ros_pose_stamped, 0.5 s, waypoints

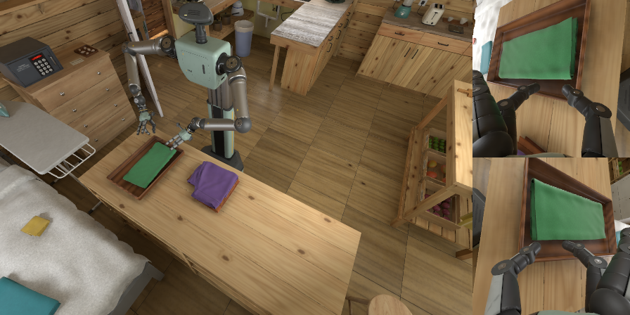R 443 -250 122, 40 56 -73, 86 6 51, 34, tips 0 -27 145, 23 102 129, 0 25 146, -23 103 129. L 437 -14 124, 47 -50 -73, -86 -6 -51, 35, tips 0 27 145, 23 -103 129, 0 -26 146, -23 -101 131. Base. Camera 1117 832 1312, -53 -29 -80, -50 87 2
right_pose: {position: {x: 0.4428, y: -0.2501, z: 0.1218}, orientation: {x: -0.578, y: -0.728, z: -0.368, w: 0.019}}
right_gripper: {position: 0.0344}
right_thumb: {thumb_x: 0.0000, thumb_y: -0.0267, thumb_z: 0.1449}
right_index: {index_x: 0.0230, index_y: 0.1024, index_z: 0.1290}
right_middle: {middle_x: 0.0000, middle_y: 0.0254, middle_z: 0.1464}
right_ring: {ring_x: -0.0230, ring_y: 0.1026, ring_z: 0.1289}
left_pose: {position: {x: 0.4371, y: -0.0136, z: 0.1238}, orientation: {x: -0.627, y: 0.686, z: -0.369, w: 0.006}}
left_gripper: {position: 0.0353}
left_thumb: {thumb_x: 0.0000, thumb_y: 0.0271, thumb_z: 0.1447}
left_index: {index_x: 0.0230, index_y: -0.1025, index_z: 0.1293}
left_middle: {middle_x: 0.0000, middle_y: -0.0259, middle_z: 0.1463}
left_ring: {ring_x: -0.0230, ring_y: -0.1011, ring_z: 0.1306}
base: {forward: 0.0000, left: 0.0000, turn_left: 0.000}

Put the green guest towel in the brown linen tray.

right_pose: {position: {x: 0.4172, y: -0.2835, z: 0.1761}, orientation: {x: -0.578, y: -0.728, z: -0.369, w: 0.019}}
right_gripper: {position: 0.0763}
right_thumb: {thumb_x: 0.0000, thumb_y: -0.0496, thumb_z: 0.1450}
right_index: {index_x: 0.0230, index_y: 0.1018, index_z: 0.1294}
right_middle: {middle_x: 0.0000, middle_y: 0.0477, middle_z: 0.1464}
right_ring: {ring_x: -0.0230, ring_y: 0.1020, ring_z: 0.1293}
left_pose: {position: {x: 0.4129, y: 0.0291, z: 0.1775}, orientation: {x: -0.627, y: 0.686, z: -0.369, w: 0.006}}
left_gripper: {position: 0.0770}
left_thumb: {thumb_x: 0.0000, thumb_y: 0.0499, thumb_z: 0.1447}
left_index: {index_x: 0.0230, index_y: -0.1030, index_z: 0.1291}
left_middle: {middle_x: 0.0000, middle_y: -0.0482, middle_z: 0.1464}
left_ring: {ring_x: -0.0230, ring_y: -0.1028, ring_z: 0.1289}
